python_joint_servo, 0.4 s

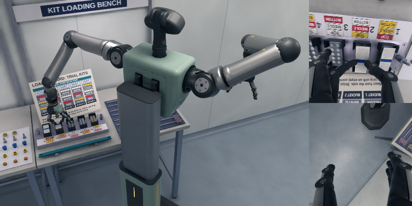R joints -28 129 32 129 -66 25 64, 412 -313 399, 0 0 -100, 0 100 0, 126, tips 0 -75 145, 23 74 147, 0 74 147, -23 74 147. L joints -13 95 -115 88 38 6 58, -112 656 80, 0 0 -100, -83 56 0, 16, tips 0 18 144, 23 -77 145, 0 -15 145, -23 -78 145. Torso joints 943. Base. Camera -956 -644 1312, 67 44 -60, 56 -83 1
right.servo_j([-0.481, 2.243, 0.561, 2.247, -1.160, 0.431, 1.112])
right.gripper.move(0.126)
right.move_thumb(0.000, -0.075, 0.145)
right.move_index(0.023, 0.074, 0.147)
right.move_middle(0.000, 0.074, 0.147)
right.move_ring(-0.023, 0.074, 0.147)
left.servo_j([-0.227, 1.661, -2.009, 1.540, 0.670, 0.111, 1.012])
left.gripper.move(0.016)
left.move_thumb(0.000, 0.018, 0.144)
left.move_index(0.023, -0.077, 0.145)
left.move_middle(0.000, -0.015, 0.145)
left.move_ring(-0.023, -0.078, 0.145)
torso.move(0.943)
base.move(0.000, 0.000, 0.000)

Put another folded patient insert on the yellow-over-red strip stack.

left.servo_j([-0.221, 1.634, -2.001, 1.517, 0.655, 0.103, 1.019])
left.gripper.move(0.001)
left.move_thumb(0.000, 0.008, 0.140)
left.move_index(0.023, -0.077, 0.146)
left.move_middle(0.000, 0.000, 0.139)
